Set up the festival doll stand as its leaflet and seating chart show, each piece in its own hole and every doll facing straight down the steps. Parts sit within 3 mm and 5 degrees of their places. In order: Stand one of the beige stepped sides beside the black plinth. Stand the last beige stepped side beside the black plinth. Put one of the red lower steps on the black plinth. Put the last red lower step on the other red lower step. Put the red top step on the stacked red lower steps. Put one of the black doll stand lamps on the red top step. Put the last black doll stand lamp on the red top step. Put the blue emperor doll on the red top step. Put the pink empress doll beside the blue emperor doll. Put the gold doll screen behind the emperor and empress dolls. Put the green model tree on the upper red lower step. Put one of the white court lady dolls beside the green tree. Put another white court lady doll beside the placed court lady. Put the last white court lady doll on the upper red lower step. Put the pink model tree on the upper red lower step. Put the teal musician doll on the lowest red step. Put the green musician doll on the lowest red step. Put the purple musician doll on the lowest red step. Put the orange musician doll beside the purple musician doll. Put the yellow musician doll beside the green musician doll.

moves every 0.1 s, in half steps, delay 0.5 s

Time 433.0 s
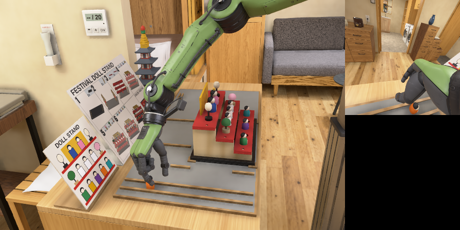C526 R483623414526594477429502430020t515522625i515571625m506544574r490540566e537529459

R486476527499492504500
R494486515
R498494506
hold
hold
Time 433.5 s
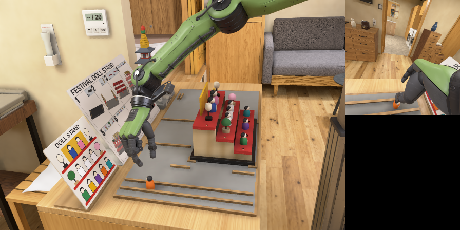C526 R474614425522595478437497423020t515522625i515571625m506544574r490540566e536529457

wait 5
R500504500
R500516500e500518500
R500534500e500534500
R498548499e502546501
R498556499e502552501
R498556499e502552501
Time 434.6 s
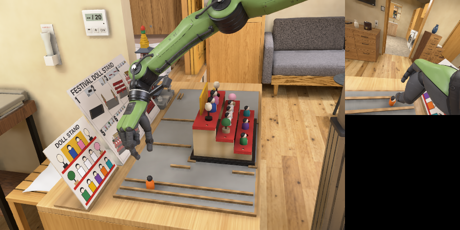C526 R474613427522595479438496421020t515522625i515571625m506544574r490540566e536529457

R500550500e502548501
R500536500e498542499
hold
hold
hold
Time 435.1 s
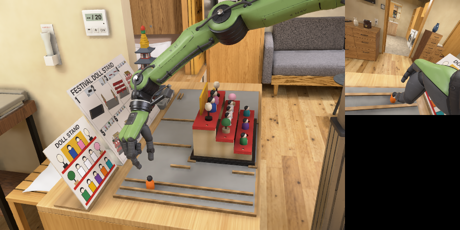C526 R474622427521595479438496422020t515522625i515571625m506544574r490540566e536538458

hold
hold
R503512499501502503500
R506524499501504503500
R508534496504504505500
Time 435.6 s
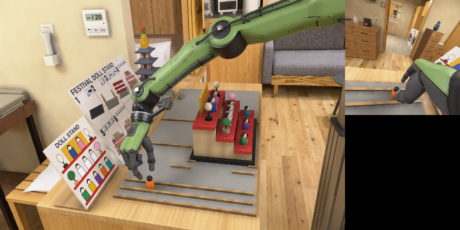C526 R473629427522595479438496421020t515522625i515571625m506544574r490540566e536546457

R507536493506504509500
R506530492506502509500
R505520493
R502510497501502503500
hold
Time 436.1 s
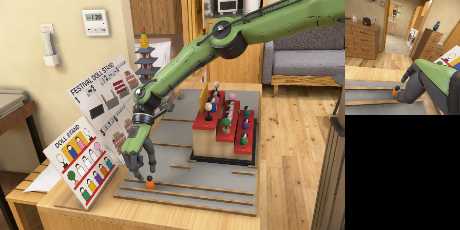C526 R474632427520595479437496422020t515522625i515571625m506544574r490540566e537547458

hold
hold
hold
Rt500505500i500496500
Rt500506500i500495500
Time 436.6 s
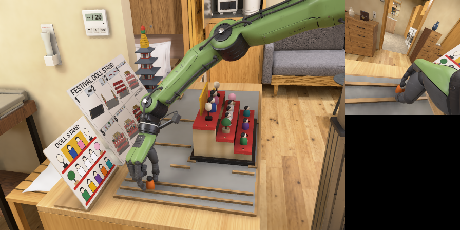C526 R475638426515597481436495424020t515522625i515571625m506544574r490540566e538549459

Rt500506500i500495500
Rt500505500i500495500
Rt500500499i500495500
Rt500499500i500495500
Rt500501500i500498500
Rt501507499i501496499m500500499r500500499
Ri500497499m500500497r500500498
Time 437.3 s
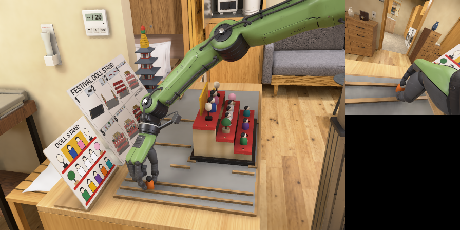C526 R475638426515597481436495424014t515527625i515567625m506544574r490540566e538549459

Rt501508499i500496499r500500497
Rm500500497
Rt500506499m500500497r500501498
Ri501495499m500500497r500501498
hold
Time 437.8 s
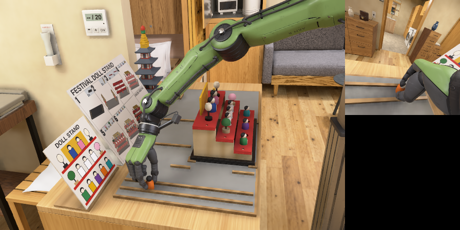C526 R475638426515597481436495424012t515527625i516563626m506544574r490540565e538549459

R500490500e500488500
R500474500e500472500
R501456498e498456499
R503446499e498448499
R504442501e497446498
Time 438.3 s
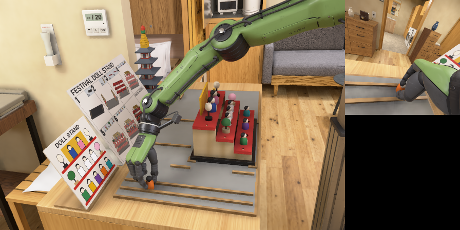C526 R475638426515597481436495424011t515528625i515563626m506544569r490541561e538549459

R503448502502500501500e498450499
R503460499e502456501
R503478499
hold
hold
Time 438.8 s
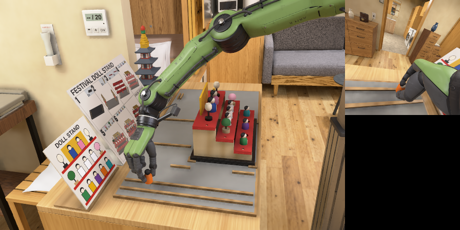C526 R475631426515597481436495423011t515528625i516563626m506544568r490541561e538541459

hold
hold
R505512489502512497500
R510524478506526495500
R517534465508538491500
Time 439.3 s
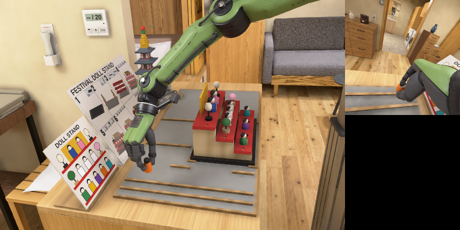C526 R475623426515597482436496423011t515528625i516563626m506544568r490541561e538533459

R524536461510546492500
R535536463510552492500
R546530471508554496500
R559524478506552499500
R570514483503552502500
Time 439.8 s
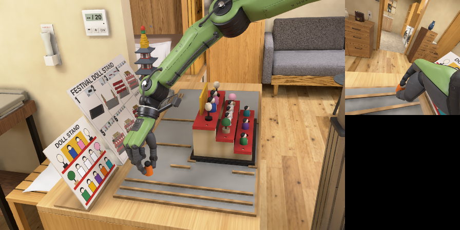C526 R476626423516597483427499431011t515528625i516563626m506544568r490541561e538531460

R580504489502552504500
R587494497500550507500
R595486507499548509500
R601478519498548511500
R608466530498546511500t502506498
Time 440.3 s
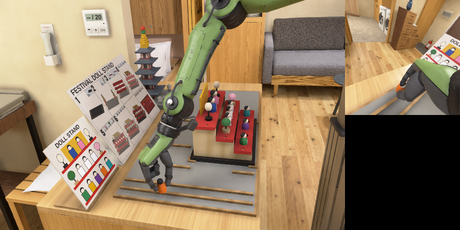C526 R486634415513598483406507467011t515528625i516563626m506544568r490541561e536527460

R612456535498546511500
R608446538498544511500
R603440537498542511500
R598436538499538509500
R590436535498536506500
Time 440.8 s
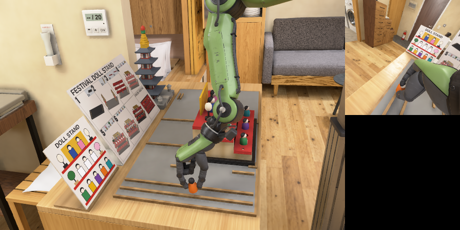C526 R508632415498598479401501511011t515528625i516563626m506544568r490541561e536523462

R570444529499528504500
R549456521501520503500
R525476510502510501500t499506499
R508492503
hold
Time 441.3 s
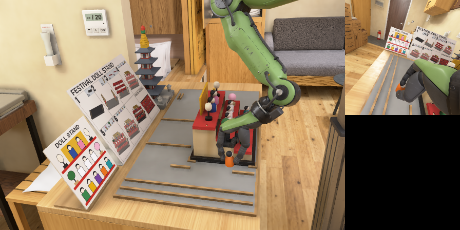C526 R537616425480596481414492550010t516528624i516563626m506544568r490541561e543528472

hold
hold
hold
B500500494
B500500481
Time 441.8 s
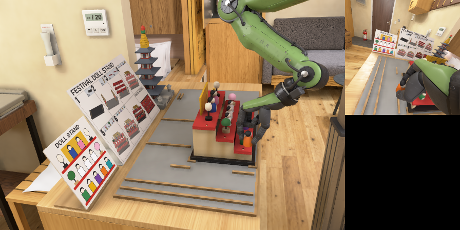C526 R546608429476596483421490560010t515528624i516563626m506544568r490541561e546530476

B500500466
R501500503500502500500t501505499i500495498 B500500453
B500500442
R501500503 B500500432
R501500503 B500500426
B500500422
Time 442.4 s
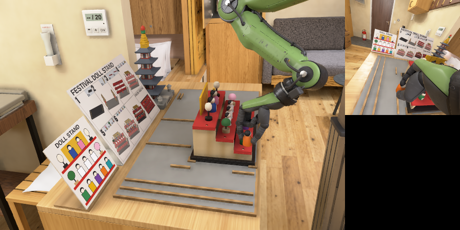C526 R545608432475596484423490563010t514528624i516563626m506544568r490541561e548530481

B500500420
B500500422
B500500426
B500500433
B500500442
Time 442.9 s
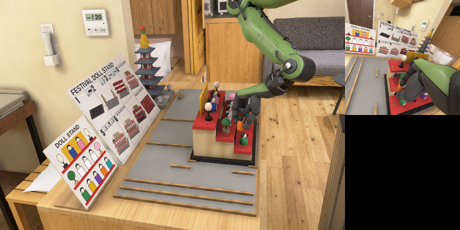C526 R547608458472596491440490579011t515528624i515563625m506544568r490541561e561531506

B500500454
B500500466
R499498497 B500500480
hold
R498500496
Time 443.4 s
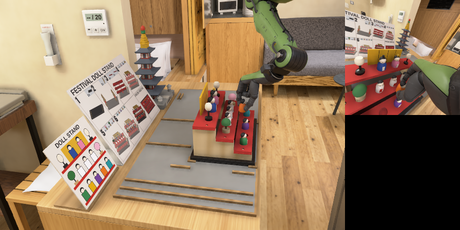C526 R555608484471596497461490591011t515528624i515563625m506544568r490541561e578531525

hold
hold
hold
R498514503500506500500
R495530504500514500500
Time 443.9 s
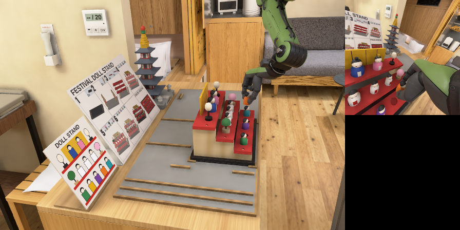C526 R560608495471596501471490595011t515528624i515563625m506544568r490541561e588531533

R499546502498520499500
R503552499498520496500
R506546499498516496500
R505534496498512496500
R505518496
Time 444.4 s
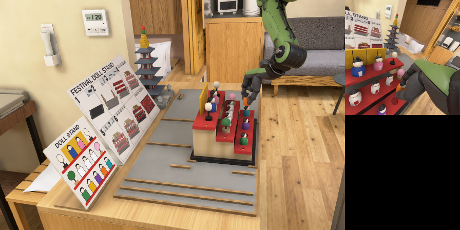C526 R559609495471596501472490595011t515528624i515563625m506544568r490541561e589532533

R502508497498502499500
hold
hold
hold
hold
